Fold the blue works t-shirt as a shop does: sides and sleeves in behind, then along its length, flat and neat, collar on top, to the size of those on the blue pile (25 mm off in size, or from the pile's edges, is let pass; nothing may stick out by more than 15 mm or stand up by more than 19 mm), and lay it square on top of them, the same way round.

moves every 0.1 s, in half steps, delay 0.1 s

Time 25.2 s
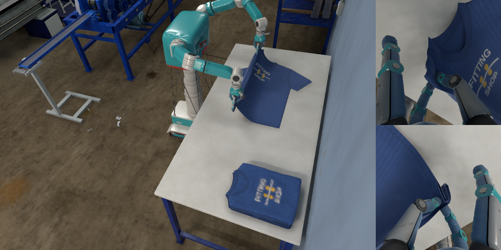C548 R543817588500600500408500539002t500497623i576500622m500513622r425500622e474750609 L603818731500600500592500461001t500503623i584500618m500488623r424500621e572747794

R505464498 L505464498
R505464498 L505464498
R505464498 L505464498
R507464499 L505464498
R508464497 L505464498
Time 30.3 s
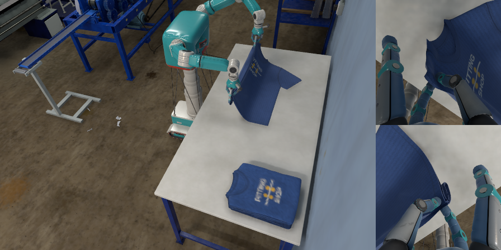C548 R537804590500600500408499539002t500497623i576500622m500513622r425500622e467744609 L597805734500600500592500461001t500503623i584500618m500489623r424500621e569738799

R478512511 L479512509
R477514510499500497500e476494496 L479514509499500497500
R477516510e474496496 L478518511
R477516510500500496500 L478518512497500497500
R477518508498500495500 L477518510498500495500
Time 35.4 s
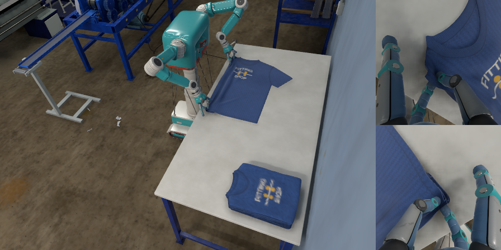C548 R494849608545587481420549534002t500496623i576500622m500512622r425500622e417754611 L555850752546587480580450466001t500503624i584500618m500489623r424500621e574755794

R496490500t500488499i515500491m500504500r486500492 L497492503t500512499i506500495m500495499r487500493
R496490500t500481500i514500491m500512502r482500488 L497492501500498500500t500519500i511500491m500487501r485500491
R497492501t500482500i511500492m500514502r487500491 L497490501t500520500i511500491m500484501r488500491
R497492501t500489501i508500493r492500494 L497490501t500512500i510500492m500489501r491500493
R495486502t500497500i506500495m500504500r496500497 L495486502t500504500m500495500
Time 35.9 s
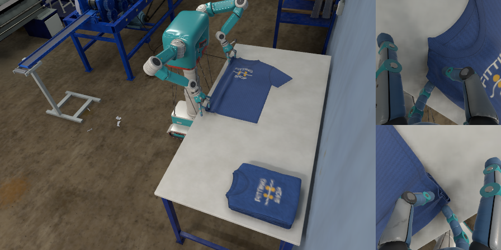C548 R494848608545587481420549534027t500479623i591500613m500520623r408500612e415754612 L555849752546587481580450467026t500520623i590500614m500480623r408500613e574754794

R492480503m500501500 L490482503501500503500i503500497m500499500e494478498
R491478505501500503500t500501500e485492511 L490480504t500499500i502500498e486458481
R491480505 L487480501501502503500i501500499r499500499e473438461
R490482503 L479484487496504505500e429400400
R492482503501500503500 L484488496498502506500e369370349
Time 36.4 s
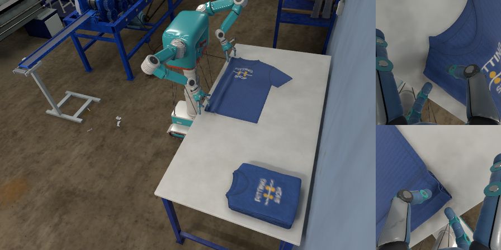C548 R492844609544588481419548534035t500476623i597500608m500524623r404500608e411752614 L553845752544588481581452466035t500524623i596500609m500476623r404500609e570746790

R496482500502500505500 L507480516509496504500r499500499e356384376
R506478496504500510500 L519472516512494507500e412422462
R515472495505500515500 L520470504509496515500e459446516
R517470496507500516500 L515472495508498518500e476456527
R514472493508500516500 L511472494508500518500e469460518
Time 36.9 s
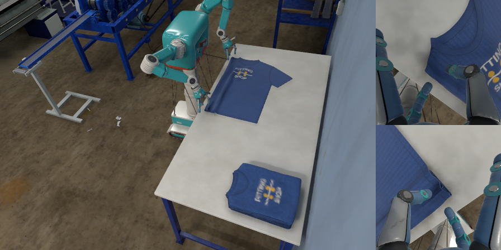C548 R492839609537591484416541535034t500476623i597500608m500524623r404500608e411752614 L554840753538591485584460465035t500524623i597500608m500476623r405500610e545720770

R513472495508500516500 L509472495508500516500e459464505
R515472495506500517500 L509474495505500515500e463472500
R515472495506500517500 L509480495503500510500e483482506
R510476496505500513500 L505488498502500505500e498492510
R505486498 L501494498e501498507
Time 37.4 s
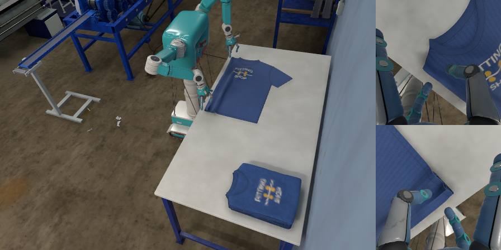C548 R496832608522597491411524538034t500476623i597500608m500524623r404500608e417751611 L556834751524596490589474463035t500524623i597500608m500476623r405500610e537712773

Le501500503
R500496500500500500500
R500496500
hold
B504500500
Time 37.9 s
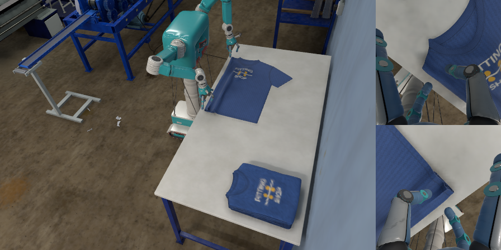C548 R497831607519598492410521538034t500476623i597500608m500524623r404500608e419752610 L556833751523597490589475463035t500524623i597500608m500476623r405500610e537711774

B515500500
B529500500
B540500500
B544500500
B539500500
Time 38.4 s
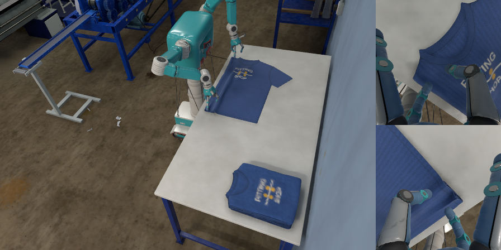C548 R508831603519598492410521538034t500476623i597500608m500524623r404500608e429752606 L567834747523597490589475463035t500524623i597500608m500476623r405500610e549711770

L495494502500500500500 B528500500
L495494502 B513500500
hold
hold
hold
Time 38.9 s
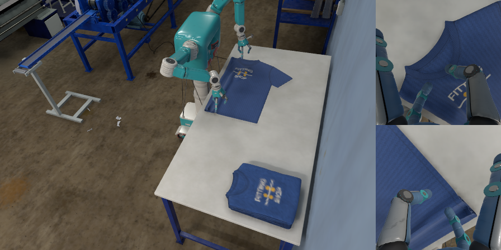C548 R518830599519598492410521538034t500476623i597500608m500524623r404500608e440752602 L578833743523597491589475463035t500524623i597500608m500476623r405500610e559711765

hold
hold
hold
hold
hold
